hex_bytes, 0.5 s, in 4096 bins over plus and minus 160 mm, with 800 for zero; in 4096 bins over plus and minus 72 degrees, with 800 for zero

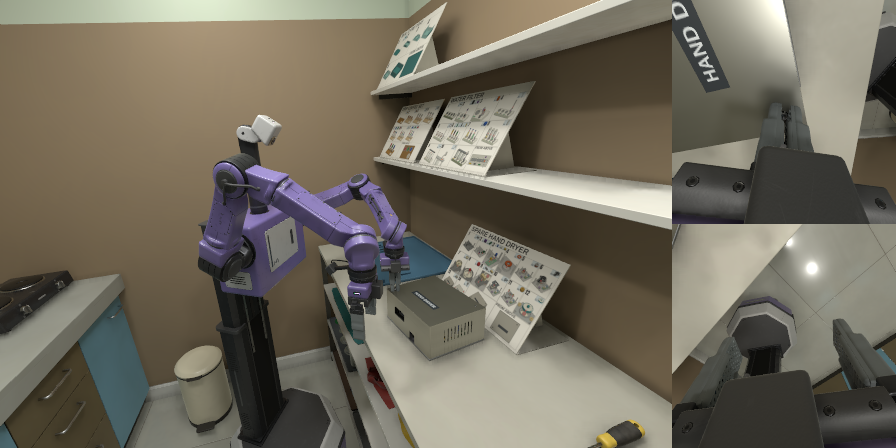R 35 468 657, 0 100 0, -36 0 -93, 94. L 163 548 955, 0 100 1, -100 0 6, 7. Base. Camera 682, -2 30 95, 100 8 0

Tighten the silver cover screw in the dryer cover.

8008008008008008000008007FC8008057F7E72FF1800800800
